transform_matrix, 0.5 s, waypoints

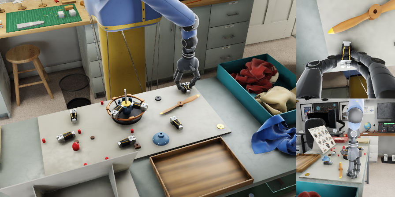R 610 133 36, 0 0 -100, -18 -98 0, 23, tips 0 -23 176, 15 22 178, -15 24 178. Base. Camera 1808 -508 1014, -74 26 -62, 35 94 -1
matrix: 0.983 -0.182 -0.003 0.610 -0.182 -0.983 0.003 0.133 -0.003 -0.003 -1.000 0.036; gripper: 0.023; thumb: 0.000 -0.023 0.176; index: 0.015 0.022 0.178; middle: -0.015 0.024 0.178
base: 0.000 0.000 0.000

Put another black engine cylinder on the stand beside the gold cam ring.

matrix: 0.957 -0.289 -0.004 0.616 -0.289 -0.957 0.005 0.108 -0.005 -0.004 -1.000 0.055; gripper: 0.009; thumb: 0.000 0.001 0.166; index: 0.015 0.002 0.170; middle: -0.015 0.004 0.171
base: 0.000 0.001 0.000
